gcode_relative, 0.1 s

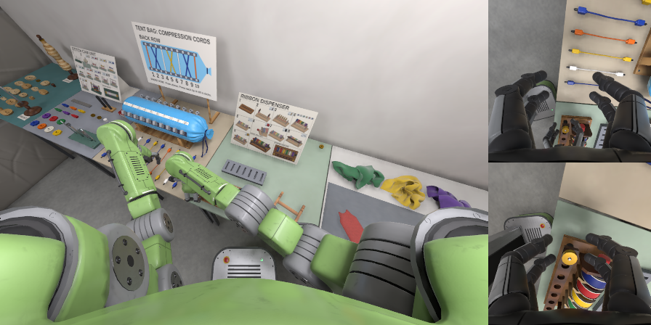R 404 227 65, 0 1 -100, 100 -7 0, 50, tips 18 -33 147, 18 33 146, -18 32 146, -18 -32 146. L 466 423 176, 10 13 -99, 96 -28 6, 69, tips 18 43 147, 18 -43 147, -18 -43 147, -18 43 147. Base. Head 0 57. Camera 103 3 799, 54 0 -84, 0 -100 0

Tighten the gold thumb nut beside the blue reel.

T1 G91 G1 X-1.8 Y0.3 Z-0.4 A0.0 B0.0 C3.5 S49.9
T2 G91 G1 X0.0 Y0.0 Z0.0 A0.0 B0.0 C0.0 S69.7
